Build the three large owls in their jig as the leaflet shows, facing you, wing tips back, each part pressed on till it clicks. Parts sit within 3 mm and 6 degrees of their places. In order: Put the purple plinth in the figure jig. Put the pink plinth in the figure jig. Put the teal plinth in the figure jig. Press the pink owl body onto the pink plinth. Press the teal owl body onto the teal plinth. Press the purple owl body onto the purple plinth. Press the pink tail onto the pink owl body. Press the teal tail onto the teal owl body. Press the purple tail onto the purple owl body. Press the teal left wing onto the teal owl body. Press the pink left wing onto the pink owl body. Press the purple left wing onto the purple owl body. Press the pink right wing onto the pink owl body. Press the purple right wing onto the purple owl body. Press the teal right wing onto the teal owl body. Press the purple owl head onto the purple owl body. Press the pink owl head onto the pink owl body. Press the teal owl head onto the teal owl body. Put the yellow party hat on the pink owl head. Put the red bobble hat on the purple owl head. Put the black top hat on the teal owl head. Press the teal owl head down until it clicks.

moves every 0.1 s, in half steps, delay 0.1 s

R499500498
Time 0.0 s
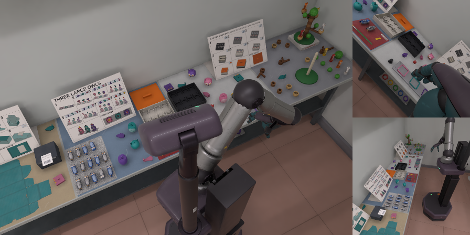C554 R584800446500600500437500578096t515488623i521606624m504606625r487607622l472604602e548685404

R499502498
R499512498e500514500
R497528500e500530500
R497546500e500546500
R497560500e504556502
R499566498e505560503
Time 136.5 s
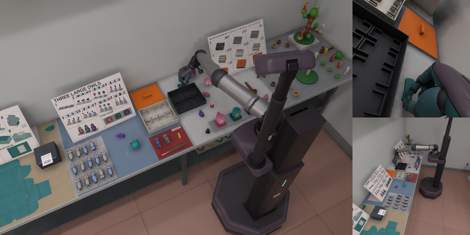C554 R496874591500600500402500478000t515538624i516555625m507543573r490540565l479539559e544791522

R503496498i502488495m500500497r500500497l501501497
R503492498t501511496i501491497m500500497r500500497l501501498
R503484498t501506498i500496499m500500497r500500497l500500498
R502472499t501505498i501497499m500500497r500500497l500500498
R503460500t501504499i501496499m500500497l500500498
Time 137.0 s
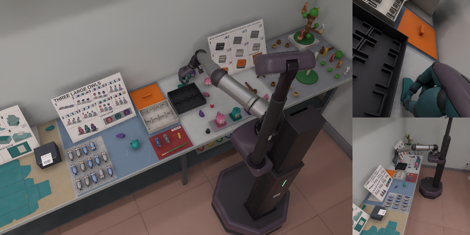C554 R496873591500600500402500478000t515539624i516555625m507543568r490540561l479540555e544790521

R503450500m500500497r500501498l500501498
R504450499i500495498m500501498
R503456498
R502470499r499501499
hold
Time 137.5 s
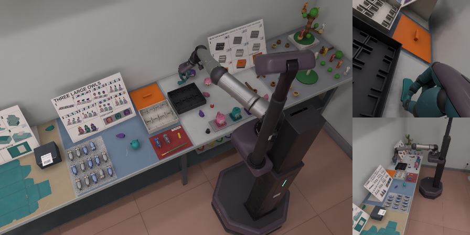C554 R496864591500600500402500478000t515538624i516555625m507544565r491541559l479541553e543785520

hold
hold
hold
R503472498
R505444493
R511416478
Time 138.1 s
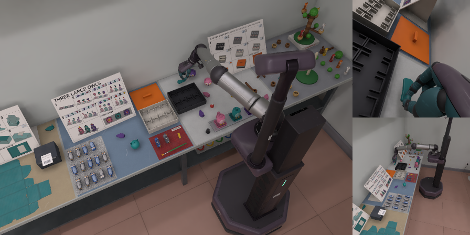C554 R496860591500600500402500478000t515538624i516555625m507544565r490541558l479541553e543782519

R519410462
R524430450
R525460447t501507498i501494499r500501499
R520486461t501508497i501493498m500500499l500501499
Rt501509497i501491497m500500498
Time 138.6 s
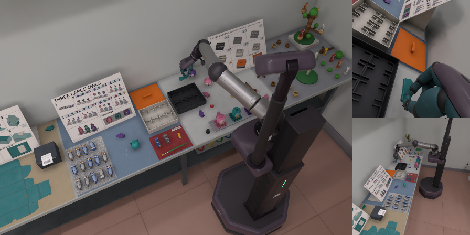C554 R500848583500600500402500478000t516538624i516555625m507544565r490542558l478541553e538768510

Rt501510497i502490496r500501499l500501499
R503498498r500501499l500500499
hold
Ri501492497
hold
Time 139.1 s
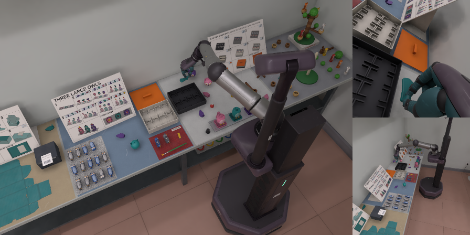C554 R500848582500600500402500478000t515539624i517554625m507545563r490543556l478542551e538767510

hold
B499495500
B498486500
B496474500
B495463500
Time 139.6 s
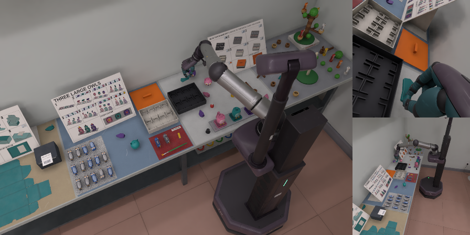C554 R503848583500600500402500478000t515539624i516555625m507545563r490543556l478542551e540767510

B493454500
B492447500
B491440500
B491435500
B490432500
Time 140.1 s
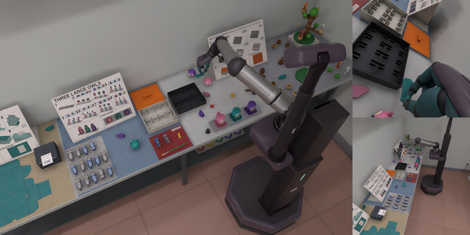C554 R529848591500600500402500478000t515539624i516555625m507545563r490543556l478542551e564767517

B490431500
B490431500
B490433500
B491437500
B492442500
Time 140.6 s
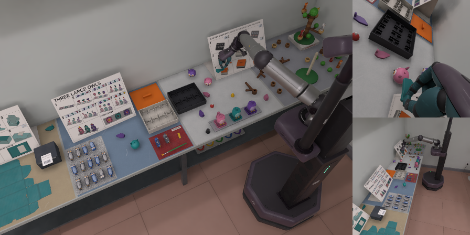C554 R564848601500600500402500478000t515539624i516555625m507545563r490543556l478542551e599767528

B493449500
B494458500
B495467500
B497478500
B498488500
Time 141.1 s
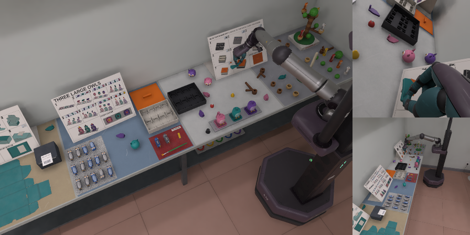C554 R587848608500600500402500478000t515539624i516555625m507545563r490543556l478542551e623767535

hold
hold
hold
hold
hold
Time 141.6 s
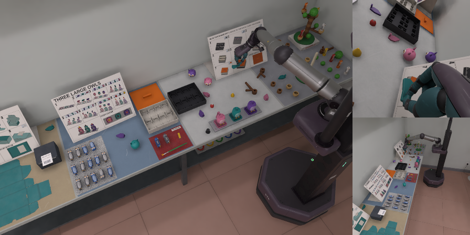C554 R588848608500600500402500478000t515539624i516555625m507545563r490543556l478542551e626767536

R497498480500510503500
R488498456500520503500
R476500422499534506500
R470510401498544507500
R471542396498548507500
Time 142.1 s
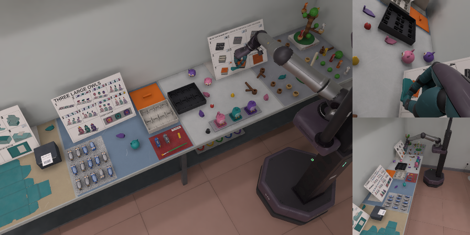C554 R585848601498600500401498490000t515539624i516555625m507545563r490543556l478542551e623763530

R475580407499544506500t502512496i502489496m500501499r500500499
R483608434500530503500t502513495
R492616461500518500500
R499600483500508500500t502512495i502488495e479558509
R502578493t502511496
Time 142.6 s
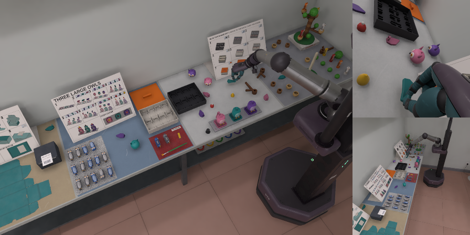C554 R580865586495600500401495514000t516540624i516555625m507546563r490543556l478541551e616761516

R503546498
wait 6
R502496499
hold
hold
R502498499
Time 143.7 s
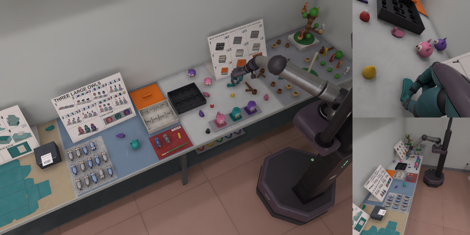C554 R580873586495600500401495515000t516539624i516554625m507546563r490543556l478541551e614767518

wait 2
Rt501506498i501494498
Rt500499500i500499500
Rt500498500i500502500
Rt500496500i500504500
Rt500494500i499507500m500500502r500499502l500499501
Rt500493500i499507500m500498506r500497503l501497503
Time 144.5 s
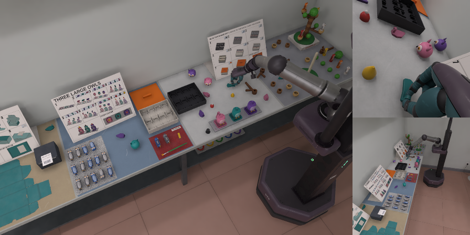C554 R580873586495600500401495515000t516536624i516557625m507546563r490543556l478541551e614767518

Rt499495500m500499504r500498506l501498505
Rm499499506r500499504l501499503
R502484499m499501504l500500502
R502462499r500500502l500500502
R502444499503488495500m500500502
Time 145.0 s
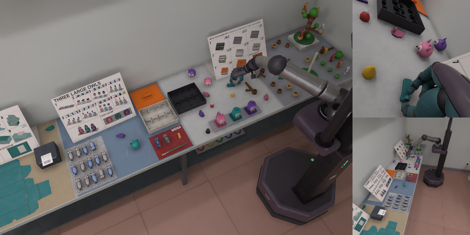C554 R580873586495600500401495515009t515530624i515564625m506544570r490540561l478539556e614766518

R500442497510468484500m500500502r500500502
R499452496514448476500r500500502l501500502
R499466496513432472500m500500502r500500502
R500478497511424476500r500500502
R503486498509418483500l500500501
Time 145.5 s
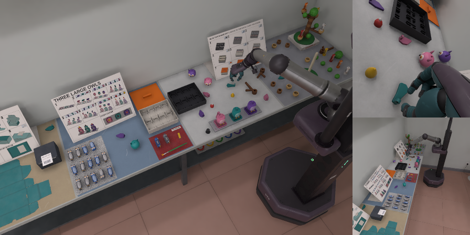C554 R580863586504600506401505491009t515530624i515564625m506544573r490540564l479539558e614763515

R506492498508416494500m500499501r500500501
R508494497505416506500
R510496497505418519500
R512498498505422532500e521518549
R512500498508426542500
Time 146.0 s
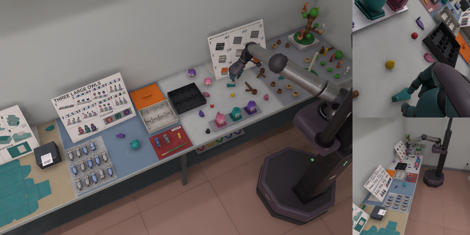C554 R581862585499599516425509434009t515530624i515564625m506543574r490540566l479539559e617767523

R512502498509430549500
R513504500511434555500
R513508500513438558500
R513510500517444560500
R510512500520448558500
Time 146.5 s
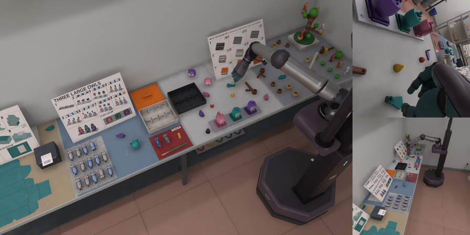C554 R581862585462592513460496409009t515529624i515564625m506543574r490540566l479539559e621769532

R510514500519456549500
R507518499515466539500
R506516501511478527500
R506510501
hold
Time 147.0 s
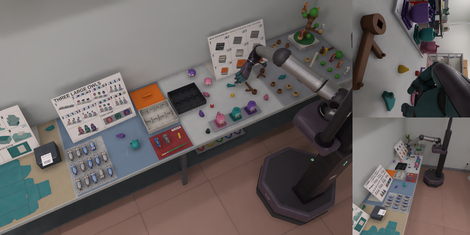C554 R581865585432573507489499401009t515529624i515564625m506543574r490540566l479539559e626774539

hold
hold
hold
R503516498
R503532498500502500500
R503538498
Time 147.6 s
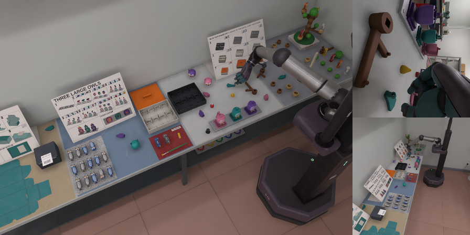C554 R582868585430571506491500400009t515530624i515564625m506543574r490540566l479539559e626776540

R503534500
R503528500
R503524500
R503522498
R503520498
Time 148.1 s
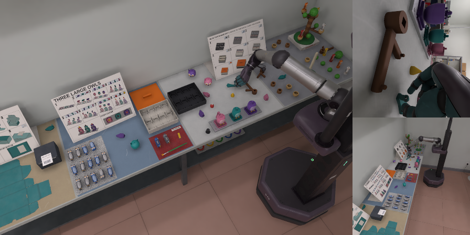C554 R582874585430571507490500400009t515530624i515564625m506543574r490540566l479539559e626780541

R502514499
hold
hold
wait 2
Rt500504500i500497500
hold
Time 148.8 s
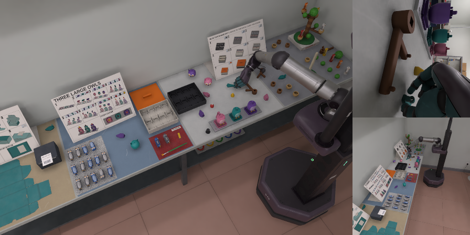C554 R582876585430571507490500401008t515530624i516563625m506543574r490540566l479539559e626782542

Ri500496500
Rt500503500i500496500
Rt500503500i500496500
Ri500496500
R502496499t500501500i500498500
R502494499t501505499i501495498m500500498r500500498l500501498
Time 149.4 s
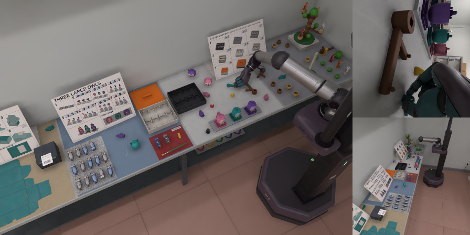C554 R582876585430571507490500401002t515534624i516558626m506543574r490540566l479539559e626782542

R502488499t501505498m500500497r500500497l501500497
R502478499t501507498i501493498m500500497l501500497
R502466499m500500497r500500497l501501498
R502454499t500504499i501496499m500500497r500500497l500500498
R503448500m500500497l500501498
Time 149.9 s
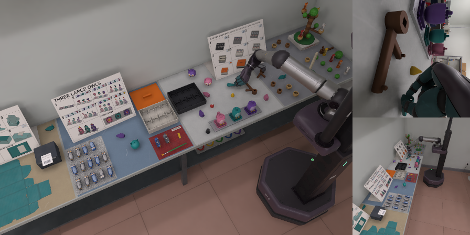C554 R581872585430571507490500401000t515536624i516556625m506543570r490540562l479540556e626779541

R504452499m500500497r500501498
R504462499m500501498
hold
hold
R502496499
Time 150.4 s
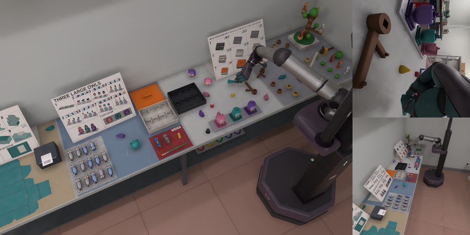C554 R582865585430571507490500401000t515536624i517556625m506544567r490541560l479540554e626774539

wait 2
R501476494500508503500i500497499
R501452489499518506500
R500436477497538512500m500499501
R498434466494554518500
R498446456485568522500
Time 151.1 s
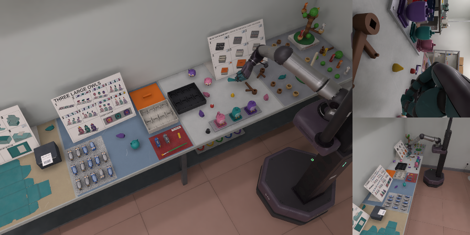C554 R581858583428568515478498403000t515536624i516557625m506544568r490541560l479540554e627763535

R497456451476574524500e511420456
R498466453467576526500e514436466
R497472454460572527500
R495478455453568527500
R496482457446564528500
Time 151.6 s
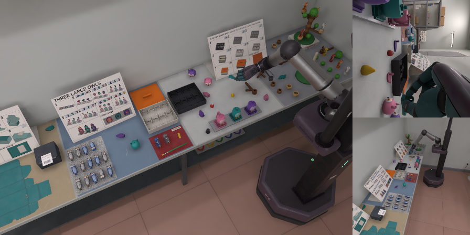C554 R580850576431562538439477424000t515536624i516557625m506543568r490541560l479540554e629751528

R498484458441558529500
R498486458438554529500
R496488460434550529500t501505499
R497490461431546529500i500496499m500501499
R499492463428542529500t501506499i500495499l500500499
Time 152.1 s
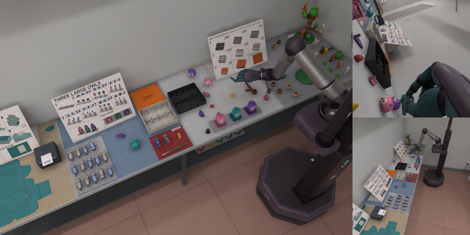C554 R579847567435566538424439477000t515536624i516557625m506543568r490541560l479540554e634746530

R497492464426538529500m500501498r499501499
R497492464426536529500i501494498
R496494463424534527500t501506498i501493498r500501499
R499496463424534527500
R497498461423534525500e517498515
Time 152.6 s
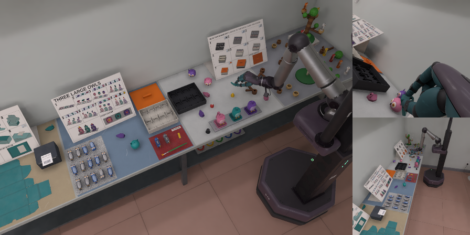C554 R578846559430568520439428532000t516536624i516556625m506545566r490542559l478540553e639745534

R499498463423536525500
R497500461423538523500
R499500460425540521500
R498500458425542519500
R498500456428546516500
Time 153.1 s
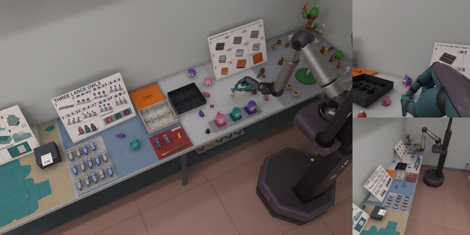C554 R577846551422562504465451580000t516536624i516556626m506545566r490542559l479540553e642744536

R497500454430550512500
R495500453433556509500
R495500453437560507500
R495500453444566504500
R494500451450572499500
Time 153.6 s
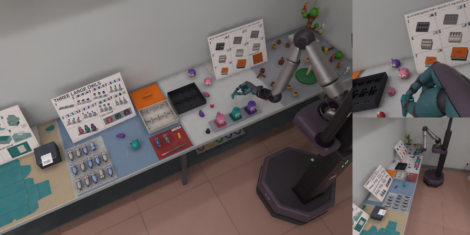C554 R575846543418557504498489599000t516536624i516556626m506545566r490542559l479540553e643741534

R493500449457576494500
R492500448463580489500
R492500448472582484500
R490502449478584479500
R490504449487584474500
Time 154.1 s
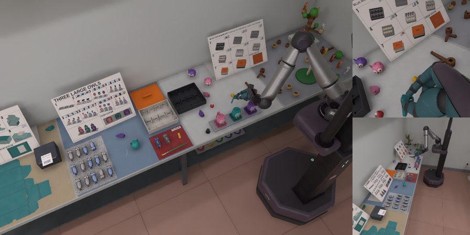C554 R574847533431565531554518582000t516536624i516556626m506545566r490542559l479540553e635740524

R489506450495582471500
R488512453502576470500
R489522460506566469500
R494536474505546478500
R499544486t500505499i501495498
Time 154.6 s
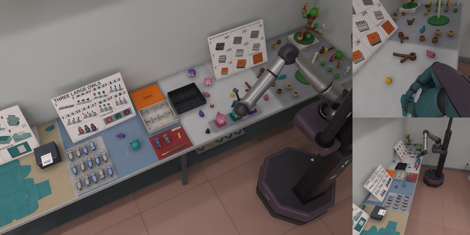C554 R572849526465575555588507546000t516536624i516556626m506545566r490542559l479540553e621752518

R503536495t500504499i501496499
Rm500499501r500499501l500500501
R503506500t500505499m500499502
hold
hold
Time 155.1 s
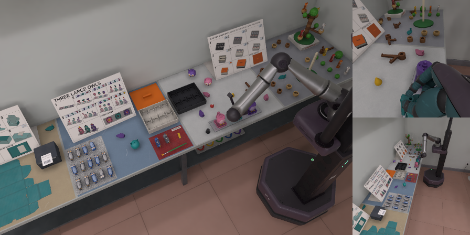C554 R572855524475576560593502536000t516536624i516557626m507544567r490541560l478540554e616760515

R500502500499502496500
R497506500498504491500i500494498
R497508500
R498508501499504496500
R501506502t500505498i501495498m500500499
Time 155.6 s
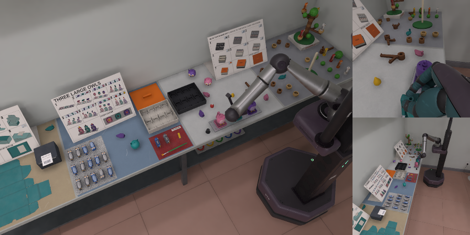C554 R572856524479578560594499535000t515536625i516556626m507544568r490541560l478540554e615762515

R503504500
R503504500
R502504499
hold
hold
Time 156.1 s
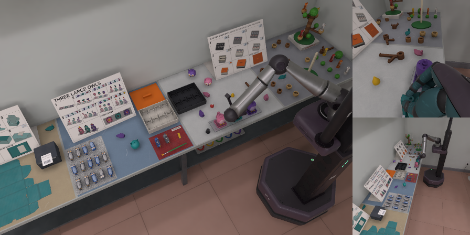C554 R572858525480578560594498534000t515536624i516556625m507544567r490541560l478540554e614763515

hold
Rt500504499i500496499
Rt500501500i500499500
R504498499t500499500i500501500
Rt500497500i500503500
